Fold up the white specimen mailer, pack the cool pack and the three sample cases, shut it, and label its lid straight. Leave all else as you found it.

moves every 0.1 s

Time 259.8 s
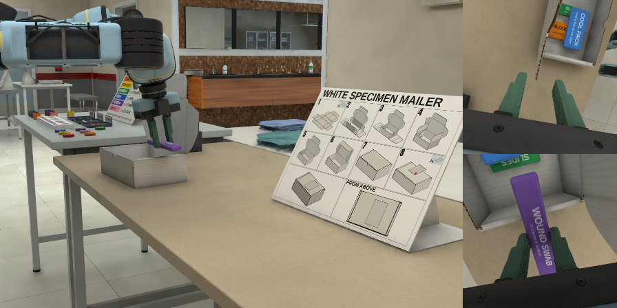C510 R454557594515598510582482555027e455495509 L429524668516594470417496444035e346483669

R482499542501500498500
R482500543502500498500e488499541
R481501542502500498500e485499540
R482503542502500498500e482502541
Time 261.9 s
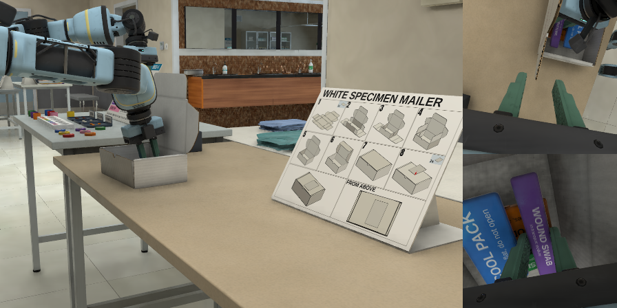C510 R442578629520597513581476554027e437508546 L430524668516594470417496444035e346483669

hold
R500502501
Re500498501
hold
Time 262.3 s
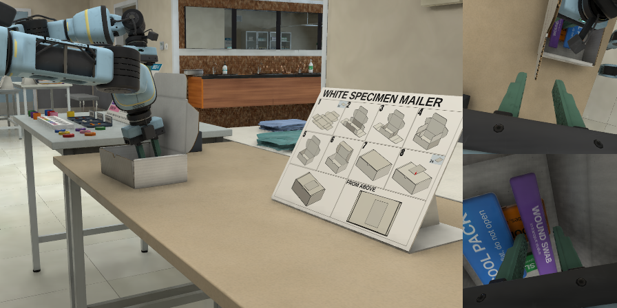C510 R442578629520597513580476554035e437508547 L429524668516594470417496444035e346483669

hold
hold
hold
hold
R498493499
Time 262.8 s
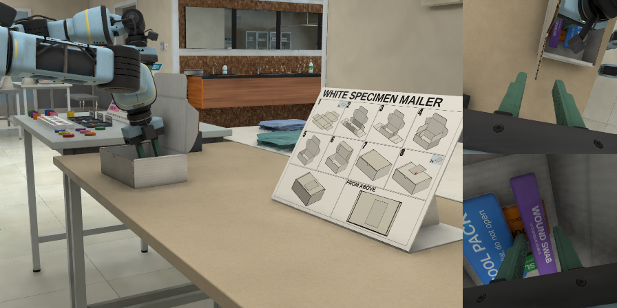C510 R442578629520597513580476554035e437507547 L429524668516594470417496444035e346483669

R496483498
R495472496
R494467491500500501500
R496466482e513478483
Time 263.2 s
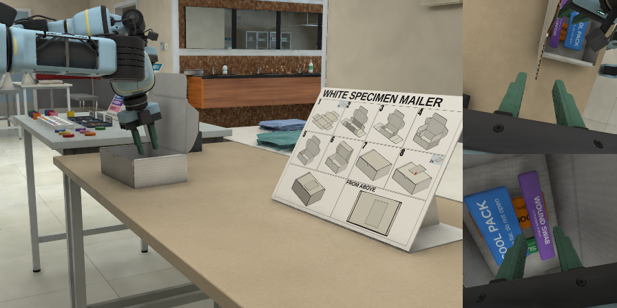C510 R439565626520597514580476554035e440502544 L429524668516594470417496444035e346483669

R499468475e516478477
R504471472500500502500e517483472
R508476471501499505500e517488468
R513476470503499506500
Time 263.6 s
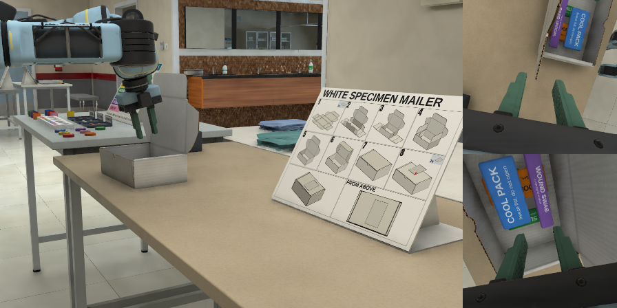C510 R442552613516598516581478555035e447494531 L429524668516594470417496444035e346482669

R516478468503499506500
R517479468503499507500
R518480468504499507500
R517481470504500506500
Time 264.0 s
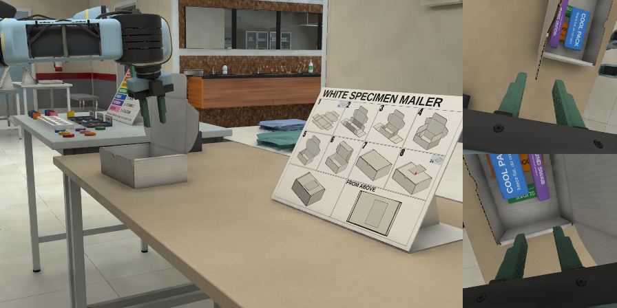C510 R450543599506597522582483554035e454492513 L429524668516594470417496444035e346482669

R515481473504500507500
R515480480503499508500
R518481487502499508500
R525481495501499508500e500494497
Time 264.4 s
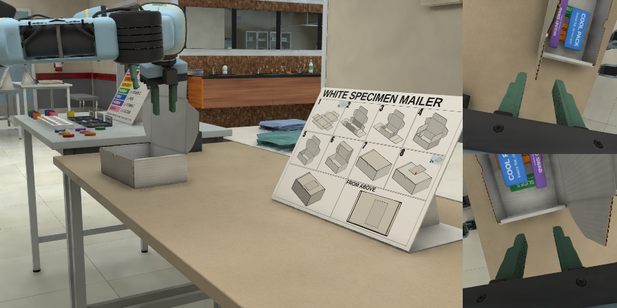C510 R457534591494596526583490555035e456491501 L429524668516594470417496444035e346482669

R531482502500499509500e499493508
R535482508500499509500
R536483512500499508500
R531484512501500506500
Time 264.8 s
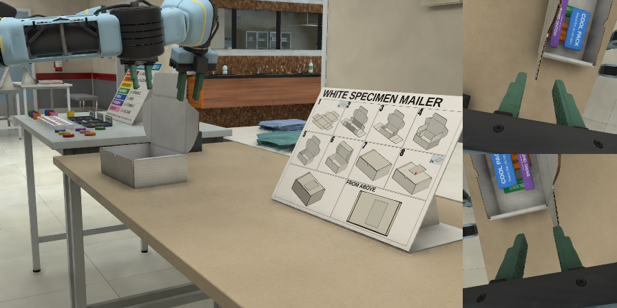C510 R473526595481595526583501556035e455489509 L430524668516594470417496444035e346483669

R524489511501500505500
R514494507500500503500
hold
hold
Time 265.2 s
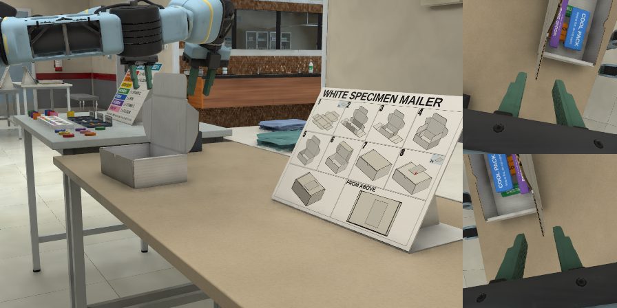C510 R477524598477594526583505556035e453487517 L430524668516594470417496444035e346483669

hold
R500504501500500500503 L501504499500500500503
R498509502500500500494 L503509498500500500494
R497514504 L504514496499500501500
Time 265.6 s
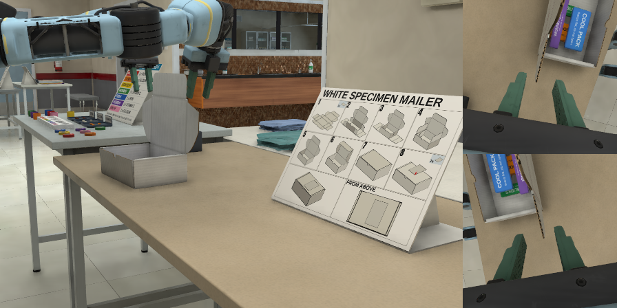C510 R477527598477594526583504556032e453488517 L430527667516594470417495444030e346484669

R497517505499501501500 L505516494
R496519505499501501496 L505518493499501501496
R495519505500500500492 L503519493500501501492
R495519504500500500495e500506500 L503519494500500500495
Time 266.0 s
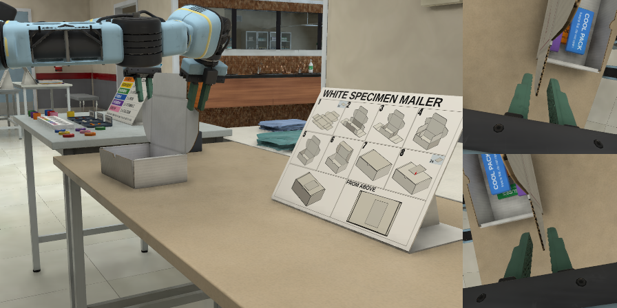C510 R475535601477594525583506556020e453493518 L432535664514594469417494445020e349487668

R495517504500500500497e500505501 L503518494500500500497
R496514504e500506501 L502514495
R497511503e500506501 L501512496
R499504502e500502501 L501505498
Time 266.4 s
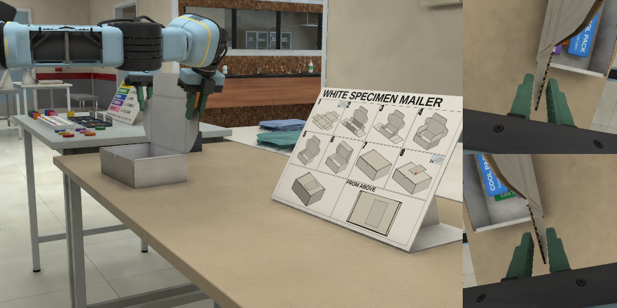C510 R473540602477594526583506556018e453495519 L433541662514594469417494445018e349490668

hold
hold
R500499500500500500492 L500499500500500499492
hold
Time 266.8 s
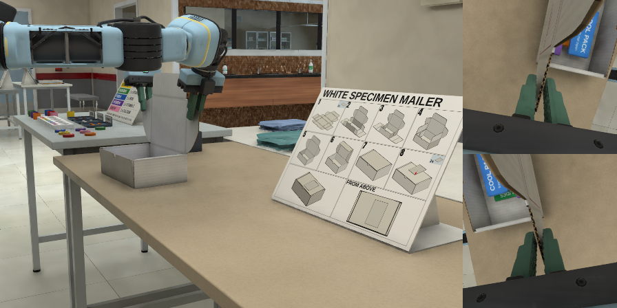C510 R474541602477594525583506556010e453495519 L433541662514594469417494445010e349491668

R500500500500500500496 L500500500500500500496
hold
R500500500500500500497 L500500500500500500497
hold
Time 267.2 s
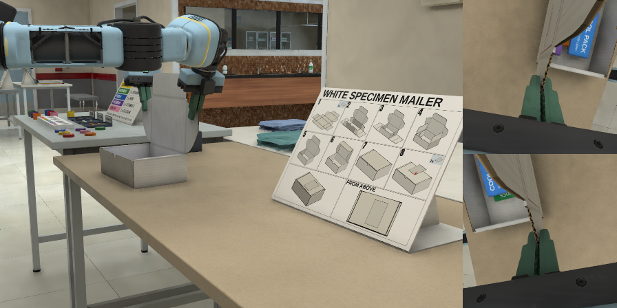C510 R474541602477594526583506556002e453495519 L433541662514594469417494444002e349491668

hold
L500500500
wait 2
R499500499500503500500 L499500499500497500500
R498500499499507500500 L498500499500493501500
R497500498499511500500 L497500498500489501500
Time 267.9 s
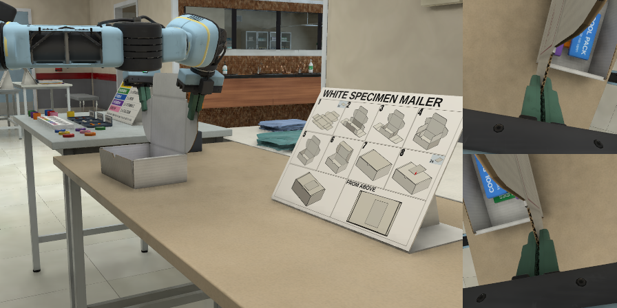C510 R473541602478594526586506551002e453495517 L433541662516594470420494440002e348490669

R496500498499513500500 L496500497500487501500
R496500498499514500500 L496500497500486500500
R496500498499515500500 L496500497501485500500
R496500498499515500500 L496500496500485501500
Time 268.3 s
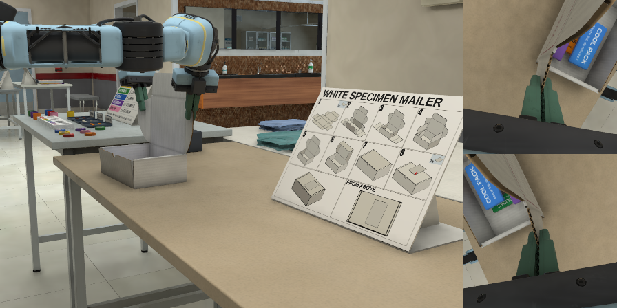C510 R471540601485594530595505532002e454495512 L431540660521594475435495425002e342489672

R496501498499515500500 L497500497500485501500
R496501498499515500500e502494491 L497500497500485501500
R496501498499515500500 L497500497501485501500
R496501498499515500500 L497500497501485501500e494492502
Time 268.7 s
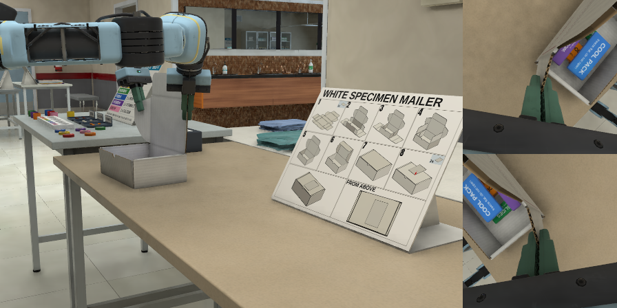C510 R469540600492595531599505510002e455493508 L430540659526595481453495412002e339488674

R497500499499515500500 L497500497500485501500
R497500499498515500500 L498500497500484501500
R496500499499515500500 L498500497501485501500
R496501499499515500500 L498500497501485501500
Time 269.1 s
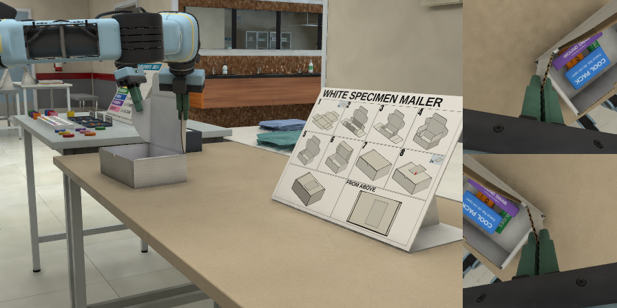C510 R467540600500595531599504487002e455492507 L429540657529595488474496404002e337485674

R496501500498516500500 L499500497500484501500
R497501500498516500500 L500500497500485502500
R497501501498515500500 L500500497501485501500
R497500501499515500500 L500500496501485501500
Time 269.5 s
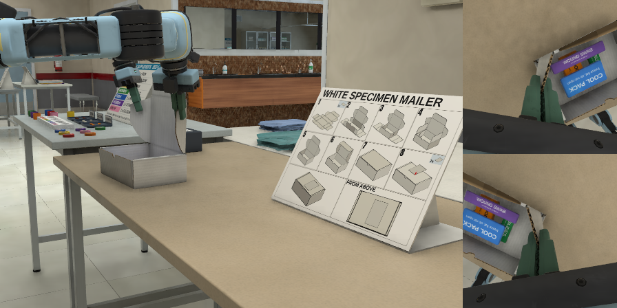C510 R465540601508595529594503465002e455490508 L429540655530595496497497400002e337483674

R497500501499515500500 L500500496501485501500
R496500501498515500500 L500500496501484501500
R496500502499515500500e498493508 L499500496500484501500e505491496
R496501502499515500500 L500500497501485501500
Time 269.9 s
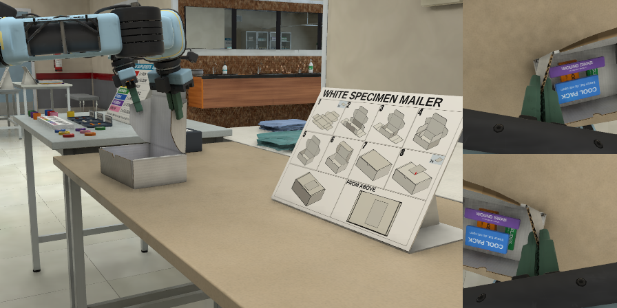C510 R464540602514595526583502445002e454488510 L429540653529596504520498402002e339480672

R497501502498516500500 L500500497501485501500
R497501502498516500500 L501500497501485501500
R498501502499515500500 L501500496501485501500
R498501502499515500500 L501500496501485501500
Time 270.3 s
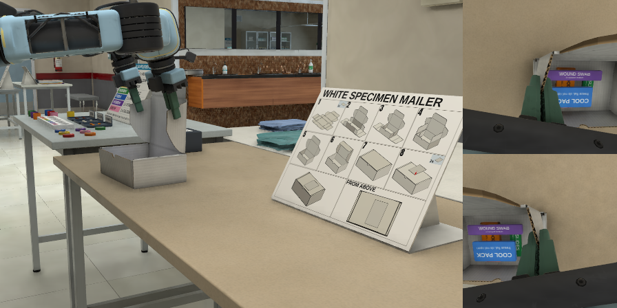C510 R462540603520596521569501427002e453487514 L430540651527596511541499409002e342478670

R498500502498515500500 L502500496500485501500
R498501503498515500500 L502500497500484501500
R498501503499515500500 L502500497501485501500
R499501502499513499500e496495510 L502501497501488501500
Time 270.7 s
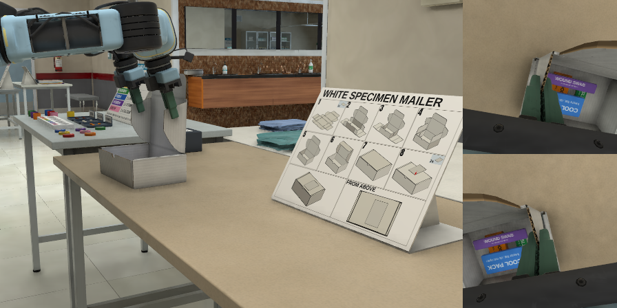C510 R461540604525596515551500414002e452486520 L431540649523596517560500420002e347476667

R499501501499509500500 L501501498500491501500
R500501500499505500500
L500501500500498500500
hold
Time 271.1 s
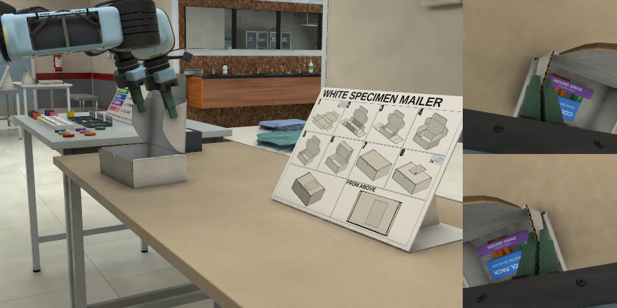C510 R460540605526596512544499410002e451485522 L431540649521596520566501425002e348476666

hold
hold
R502501500 L501501502 B499500500
R504501502 L503501503 B496500500
R507501503 L505501505 B493500500
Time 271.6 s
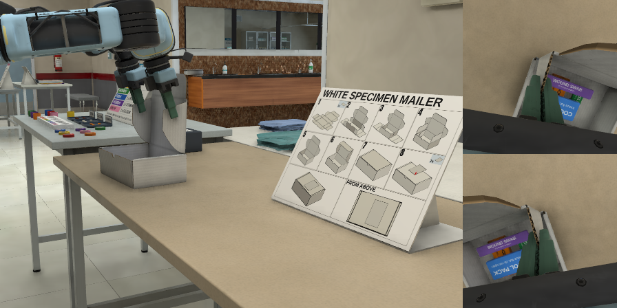C510 R460540605526596512544499410002e450485522 L431540649521596519567501425002e348476665

R508501504 L507501506 B491500500
R510501505 L509501507 B489500500
R512501506 L511501508 B488500500
R513501507 L511501509 B487500500
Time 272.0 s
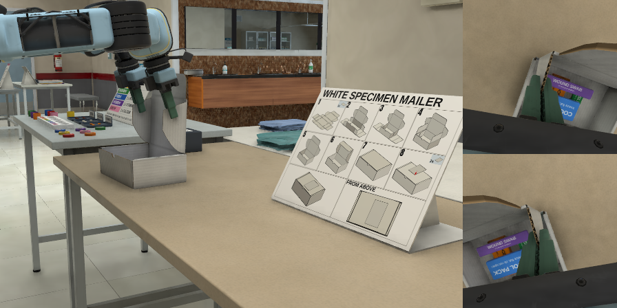C510 R460540605526596512544499410002e446486522 L431540649521596519567501425002e347477661

R513501508 L512501509 B486500500
R514501508 L513501509 B485500500
R513501507 L512501509 B485500500
R512501506 L511501508 B487500500
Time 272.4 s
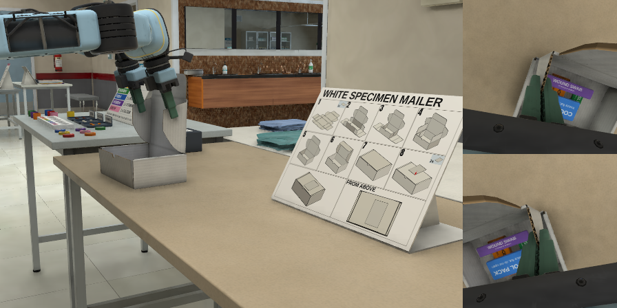C510 R460540605526596512544499410002e439487522 L431540649521596520567501425002e345479655

R511501506 L510501508 B488500500
R510501505 L509501507 B490500500
R508501504 L507501506 B492500500
R506501503 L505501505 B494500500
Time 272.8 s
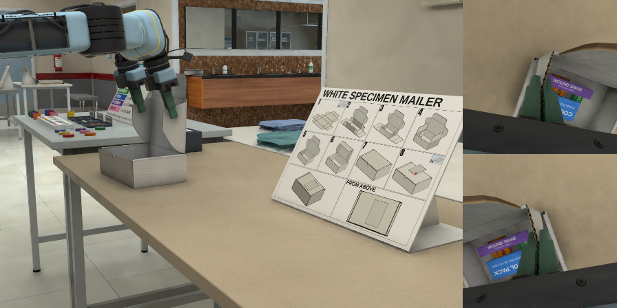C510 R460540605526596512544499410002e433488523 L431540649521596520567501425002e344480651

L503501503
R502501500
hold
hold
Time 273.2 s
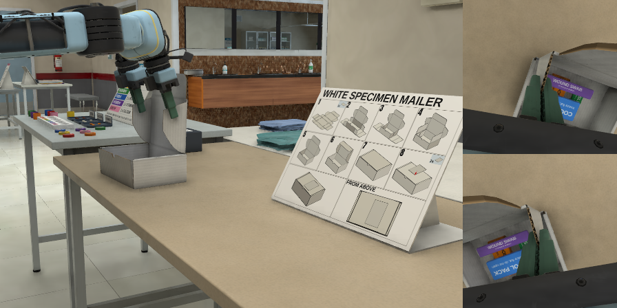C510 R461540605526596512544499410002e432488523 L431540649521596519567501425002e344480650

hold
R500500500500500500500 L500500500500500500500
R500499500 L500499500
R500498500e501502500 L500498500e500502501
Re503505500 Le500505502
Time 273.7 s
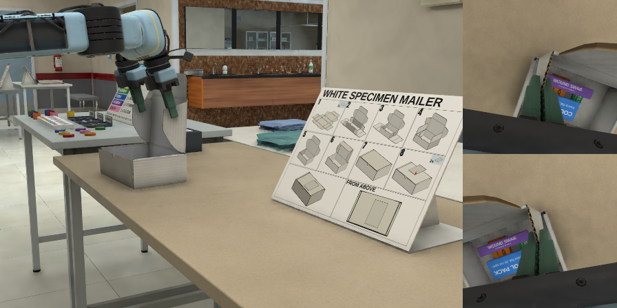C510 R461540605526596512544499410002e433488523 L431540649521596519567501425002e344480650

R500499500e503507499 L500499500e500507504
Re503508500 Le500508503
Re503508500 Le500508502
Re503511500 Le499512503
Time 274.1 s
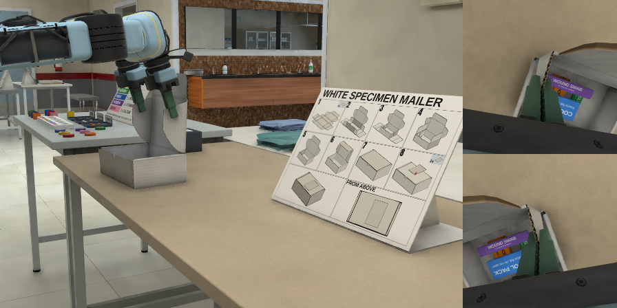C510 R461540605526596512544499410002e434492523 L431540649521596519566501425002e344484651

Re502511501 Le500512502
R500499500e502510501 L500499500e500510501
Re501509501 Le500509501
Re501507501 Le500508501
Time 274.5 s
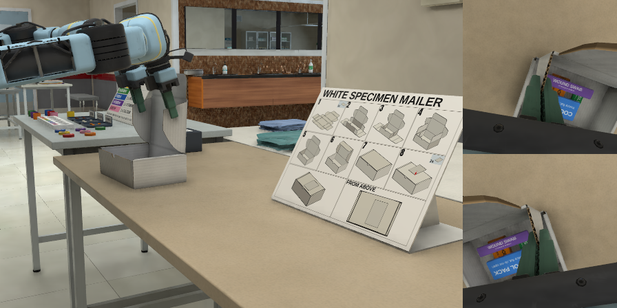C510 R461540605526596512544499410002e435497523 L431540649521596519566501425002e344489652

R500500500e501506501 L500500500e500507501
R500501500e500505500 L500501500e500505500
hold
hold
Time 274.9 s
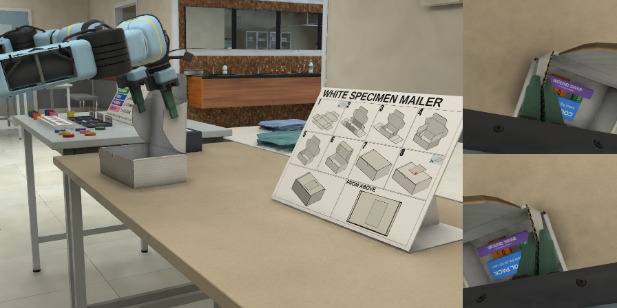C510 R461540605526596512544499410002e435499523 L431540649521596519566501425002e344491652

hold
hold
hold
hold
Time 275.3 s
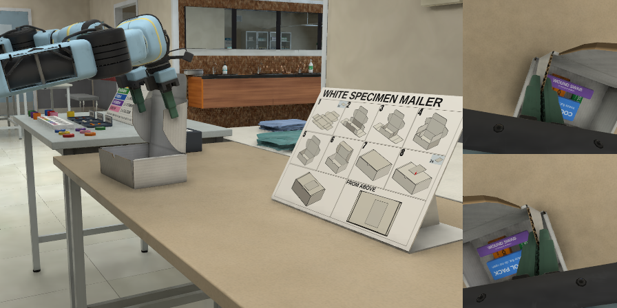C510 R461540605526596512544499410002e435499523 L431540649521596519566501425002e344491652

R498501499501500498500 L498501499501500498500
R496502497503500495500 L496502497503500495500
R494503495505500493500 L494502496505499493500
R492504494506500491500 L492503496506499491500
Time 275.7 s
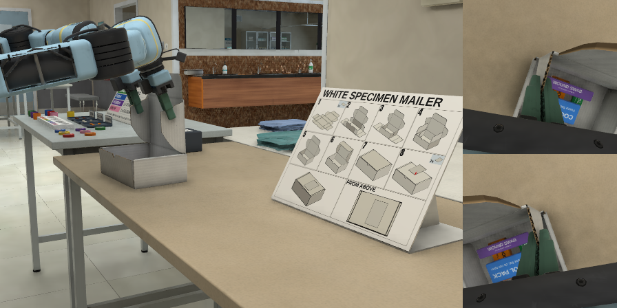C510 R459541604534592518544501410002e437499519 L429541647529592525567499425002e340490655

R492505494506501490500 L491504495506500491500
R492506495506501491500 L491505495506500491500
R492506495506501491500 L491505495506500491500
R492506495506500490500 L492506496506500490500
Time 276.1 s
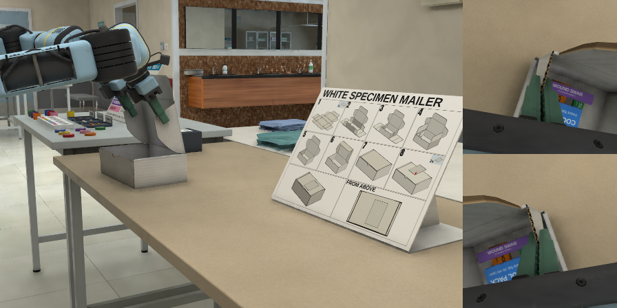C510 R455543601548584526544503410002e440500512 L425543645543584534566497425002e333490659

R492507495506500490500 L492507496506499490500
R493507495506500490500 L492507496506499490500
R494507494506501490500 L493507496507500490500
R494508494507501490500e502502494 L493507496507500490500
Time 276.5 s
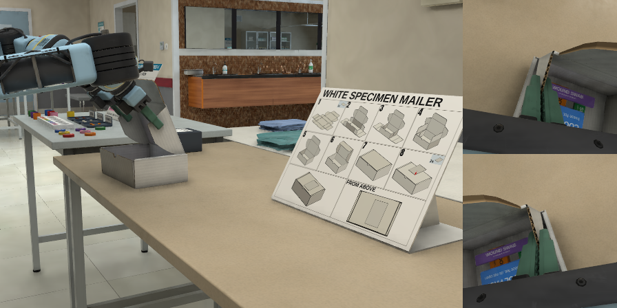C510 R452546599560573535545506411002e442502507 L422546643555572542565495424002e329491662

R494508495507501490500 L494508496506499490500
R495508495506501490500 L494508496506499490500
R496510495506500490500 L494510496506500490500
R496509496507500489500 L494510497507500490500
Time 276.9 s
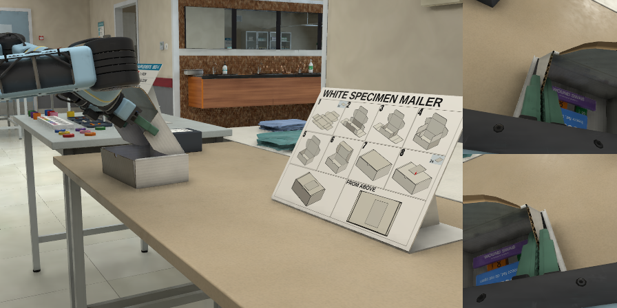C510 R449550597570558542547508412002e443504506 L420550641565558549564492424002e329495663

R496508496507501490500 L495510497506499490500e503510501
R496508497506501490500e500509505 L495510497506499490500e505510500
R496509497506501490500e500508505 L494510497506500490500
R496509497507501491500e500510504 L494510498506500491500
